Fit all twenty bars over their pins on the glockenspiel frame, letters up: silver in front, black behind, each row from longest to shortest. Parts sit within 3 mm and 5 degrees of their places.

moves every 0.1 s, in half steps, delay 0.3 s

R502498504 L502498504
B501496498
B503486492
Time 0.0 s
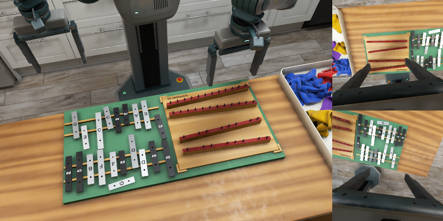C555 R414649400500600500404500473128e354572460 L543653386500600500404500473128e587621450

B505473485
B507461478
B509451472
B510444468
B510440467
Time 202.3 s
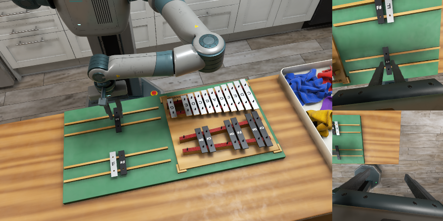C555 R334649395500600500400500494128e288572466 L444719398500600500402500480028e528648411

L504498503
hold
hold
L503498501
hold
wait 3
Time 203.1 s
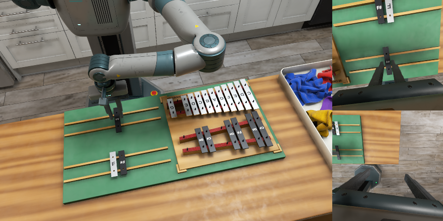C555 R334649395500600500400500494128e288572466 L444719398500600500402500480028e528648411

hold
L501508502
L501518502
L501524502
L500522500
L500514500
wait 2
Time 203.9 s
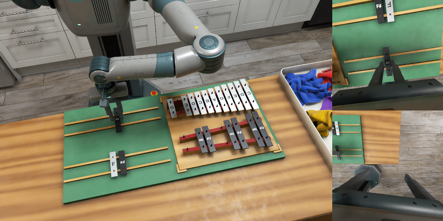C555 R334649395500600500400500494128e288572466 L444722398500600500402500480028e528650411

hold
L502500504500500500472
hold
hold
hold
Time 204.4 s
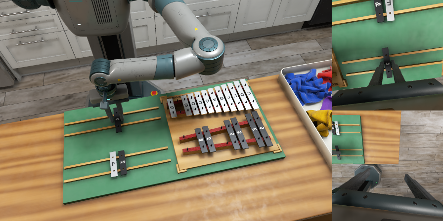C555 R334649395500600500400500494128e288572466 L444724398500600500402500480021e528651411

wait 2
L503480501
L511458499
L536436494
L564428488
L594440481
L614458472e588476557
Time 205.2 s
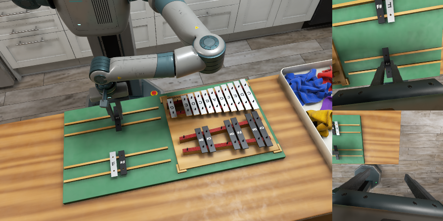C555 R334649395500600500400500494128e288572466 L447717397500600500402500480021e530648412

L625476470e590484565
L629484469e587490568
L631490469e585498572
L631492469e579500573
L632498471e571502573
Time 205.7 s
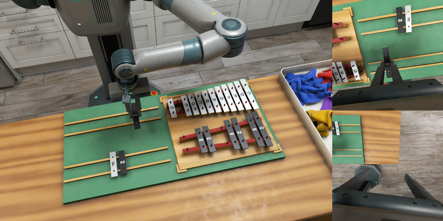C555 R335649395500600500400500494128e288572466 L470710392500600500402500480021e548642424

L634500470e559502566
L633500468
L632500467
L631500469
L632498471
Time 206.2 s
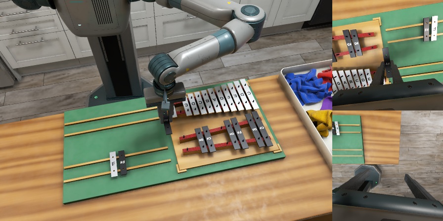C555 R335649395500600500400500494128e288572466 L502709384500600500402500480021e564642440

L631498472e527498542
L630498470
L623498471
L614502474
L587510480
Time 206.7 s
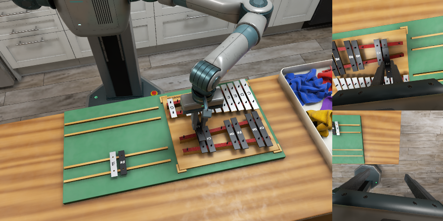C555 R335649395500600500400500494128e288572466 L528709378499600500402500480021e571643451

L559516486
L528512494
hold
hold
hold
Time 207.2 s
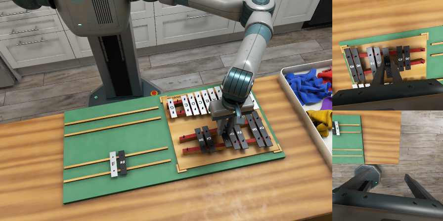C555 R335649395500600500400500494128e288572466 L546712373500600500402500480021e573645454

hold
hold
L498498501
L496498500
hold
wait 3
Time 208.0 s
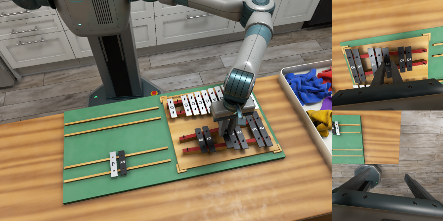C555 R335649395500600500400500494128e288572466 L546712373500600500402500480021e573645454

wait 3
L500498504
L499498507
L499500507
L501502506
L500508504
L502512504
L501516502
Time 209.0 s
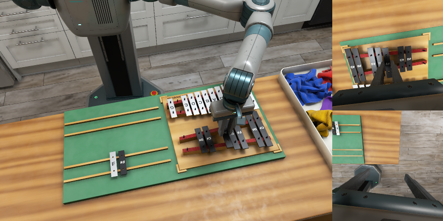C555 R335649395500600500400500494128e288572466 L545712374500600500402500480021e573645455

L499518503
L499514503
hold
hold
hold
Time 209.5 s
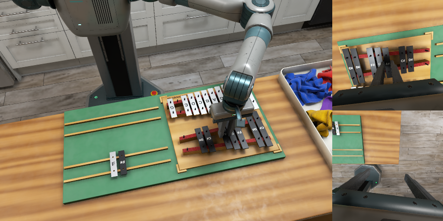C555 R335649395500600500400500494128e288572466 L546716374500600500402500480021e573646455

L499498503500500500515
L499498503500500500507
hold
hold
hold
hold
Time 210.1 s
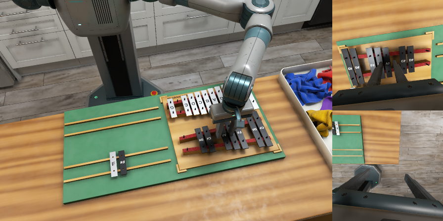C555 R335649395500600500400500494128e288572466 L546716374500600500402500480028e574646455

L496478500
L485460497e492480489
L450458488
L413470482
L384486475
L371494472
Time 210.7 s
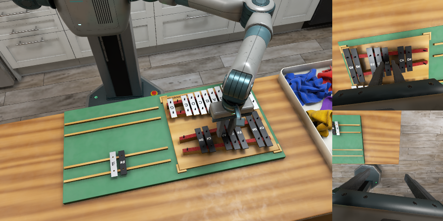C555 R335649395500600500400500494128e288572466 L543712373500600500402500480028e573644453

L367498473e445498425
Re501496493 L365496473e439494422
L366496471e433494423
L366498468e424502419
L368498467e422504424
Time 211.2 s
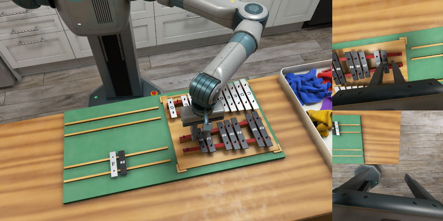C555 R335649395500600500400500494128e288571466 L513710366501600500402501480028e562643438

L369498469e416502425
L369500473e414502431
L366500475e405500431
L363504474e400504434
L364508472e392506436
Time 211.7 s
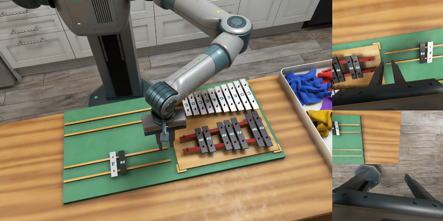C555 R335649395500600500400500494128e288571466 L487710360501600500402501480028e545643422

L376520472e397512445
L393532474
L427540483
L457540492
L483528498
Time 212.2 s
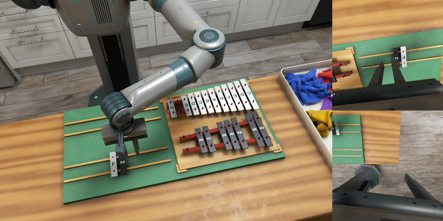C555 R334649395500600500400500494128e288572466 L457714353501600500402501480028e523644408

hold
hold
hold
hold
hold
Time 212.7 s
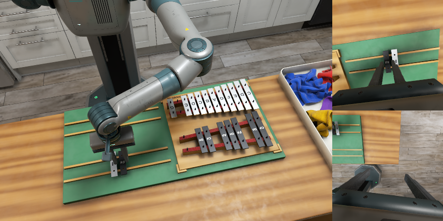C555 R335649395500600500400500494128e288572466 L453719352500600500402500480028e518648406

hold
L505498504
hold
hold
L503498501
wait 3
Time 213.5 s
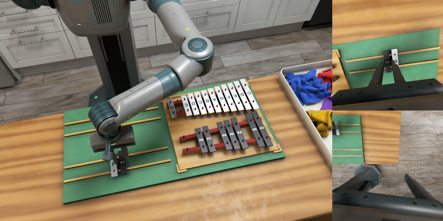C555 R334649395500600500400500494128e288572466 L453719352500600500402500480028e519648407

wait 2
L512510505
L519522506
L519528506
L511526503
L506516503
L506510503
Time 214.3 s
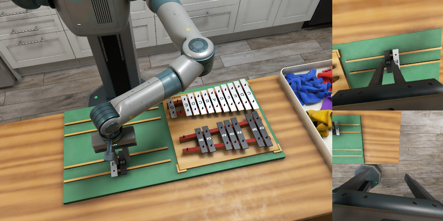C555 R334649395500600500400500494128e288572466 L456722352500600500402500480028e521650407

L509510504
L512510505
L515510506
L515508506
L512498505
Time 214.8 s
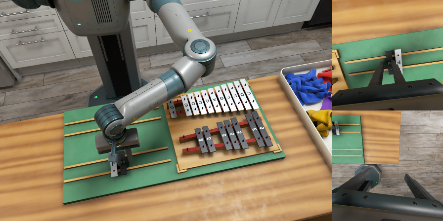C555 R334649395500600500400500494128e288572466 L456723352499600499402499480028e522651408

L505488504
L494480501
L484474500
L484480500
hold
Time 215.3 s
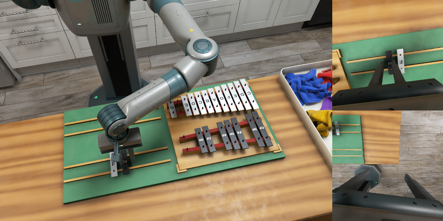C555 R335649395500600500400500494128e288572466 L458722353500600500402500480028e522650408

hold
hold
hold
hold
hold
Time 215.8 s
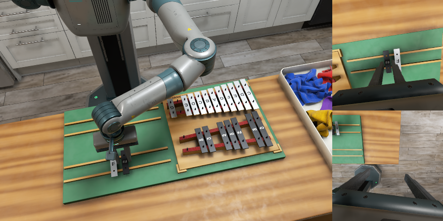C555 R334649395500600500400500494128e288572466 L455720352500600500402500480028e521649407

hold
L503506501
L504516503
L504524503e497510499
L504524503
L501516502
L501508502
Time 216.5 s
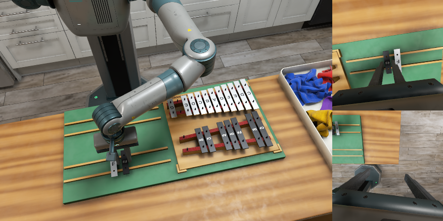C555 R334649395500600500400500494128e288572466 L456722352500600500402500480028e521650407

hold
hold
hold
L501498502500500500472
hold
hold
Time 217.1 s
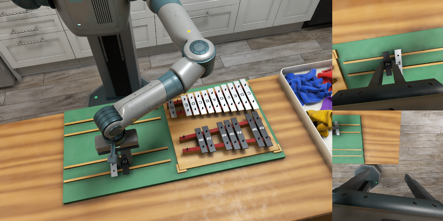C555 R334649395500600500400500494128e288572466 L456725352500600500402500480028e520651407

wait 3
L504478503
L509456504
L534434509
L563428516
L594438526
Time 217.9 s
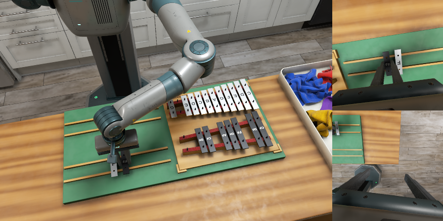C555 R334649395500600500400500494128e288572466 L456722352500600500402500480021e521649407

L613454532e591476550
L627474533e595484557
L632486533e594490563
L631496536e592500568
L629498537e586504569
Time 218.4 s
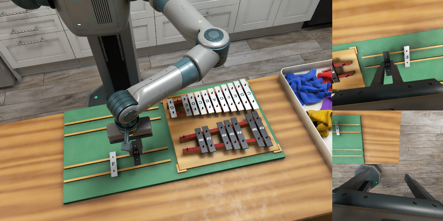C555 R335649395500600500400500494128e288572466 L472710356500600499402500480021e537643416

L622500536e575502566
L614502534
L587508526
L560514515500500500500
L532512508
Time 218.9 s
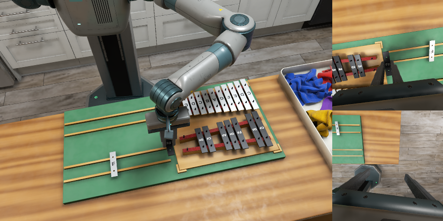C555 R335649395500600500400500494128e288572466 L503710365500600500402500480021e556643431

L514506504
hold
hold
hold
hold
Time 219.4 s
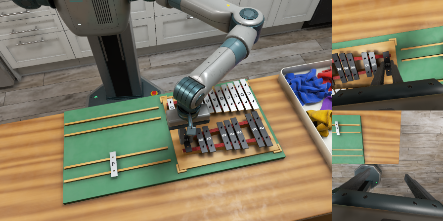C555 R335649395500600500400500494128e288572466 L511712366500600500402500480021e560644436

hold
L496498502
hold
hold
hold
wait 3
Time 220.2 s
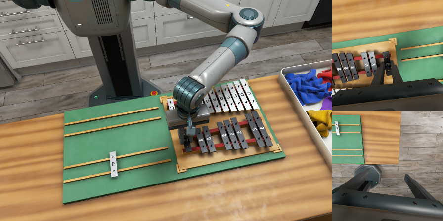C555 R335649395500600500400500494128e288572466 L510712366500600500402500480021e560644436

hold
L500504500
L498508501
L499514503
L499518503
L502522504
L501522502
L501514502
hold
